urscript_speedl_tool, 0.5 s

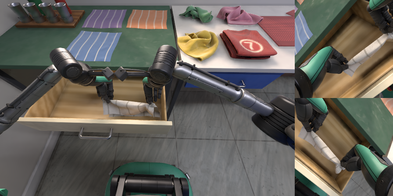R 1 401 233, -1 94 -34, -18 34 92, 0, tips 12 42 124, 18 50 125, 3 50 127, -13 48 121, -28 49 109. L -170 416 251, -1 94 -34, -23 -33 -91, 0, tips 16 -38 125, 23 -53 126, 3 -51 127, -13 -47 122, -27 -49 110. Base. Camera 1151, -1 85 52, 100 1 0

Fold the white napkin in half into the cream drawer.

speedl(in_tool([0.000, -0.004, 0.001, 0.00, 0.00, -0.05]), a=5) # right
rq_move(255) # right
set_thumb([0.000, 0.000, 0.000]) # right
set_index([0.000, 0.000, 0.000]) # right
set_middle([0.000, 0.000, 0.000]) # right
set_ring([0.000, 0.000, 0.000]) # right
set_little([0.000, 0.000, 0.000]) # right
speedl(in_tool([0.001, 0.002, 0.000, 0.00, 0.00, 0.00]), a=5) # left
rq_move(254) # left
set_thumb([0.000, 0.000, 0.000]) # left
set_index([0.000, 0.000, 0.000]) # left
set_middle([0.000, 0.000, 0.000]) # left
set_ring([0.000, 0.000, 0.000]) # left
set_little([0.000, 0.000, 0.000]) # left
set_base([0.000, 0.000, 0.000])
